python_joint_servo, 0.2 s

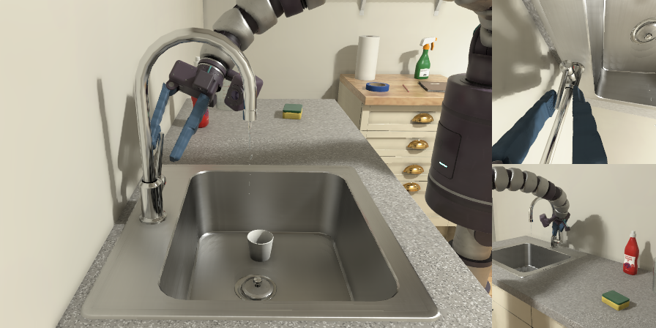R joints -36 24 25 9 35 19 -122, 792 231 290, 36 61 -70, -92 11 -38, 35. Torso joints 310. Camera 642 985 588, 0 -92 -39, -100 -1 0
arm.servo_j([-0.637, 0.418, 0.440, 0.151, 0.611, 0.336, -2.132])
arm.gripper.move(0.035)
torso.move(0.310)

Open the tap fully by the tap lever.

arm.servo_j([-0.648, 0.393, 0.462, 0.185, 0.568, 0.310, -2.186])
arm.gripper.move(0.034)
